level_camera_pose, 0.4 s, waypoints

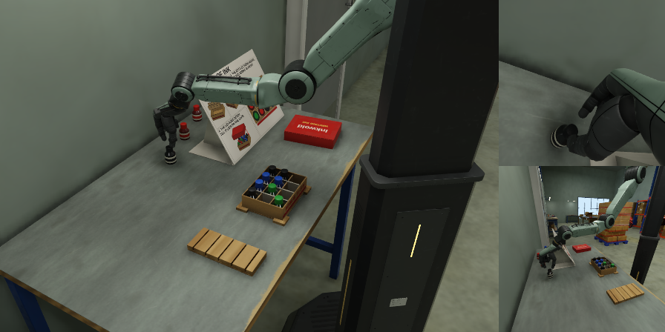R -287 751 1279, 0 100 0, -62 0 78, 20, tips 20 29 149, 20 84 150, 8 52 89, -13 48 80. Base. Camera 842, -1 56 83, 100 1 0
R428688570500600500438500578020t500500500i500500500m500500500r500500500 B500500500

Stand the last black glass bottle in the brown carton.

R428693569500600500438500578019
